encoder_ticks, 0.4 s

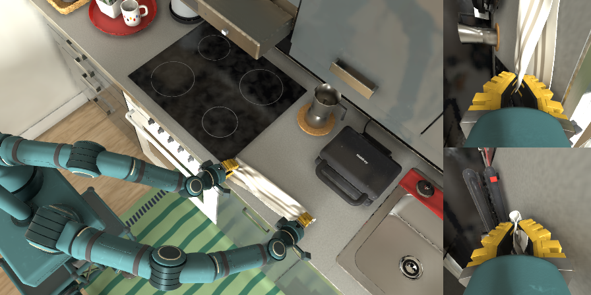R joints -115 -61 -142 55 42 22 165, 669 -677 935, 92 -3 -38, -38 1 -92, 0. L joints -59 89 -20 55 90 -36 30, 632 -366 934, 92 -14 -38, -37 6 -93, 0. Torso joints 98. Camera 170 -710 2226, 34 30 -89, 71 -71 3
737,1358,432,2670,2522,2303,3926,0,1377,3056,1817,2672,3074,1637,2391,0,98

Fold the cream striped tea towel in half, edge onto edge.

737,1358,432,2670,2522,2303,3926,17,1377,3056,1817,2672,3074,1637,2391,0,98
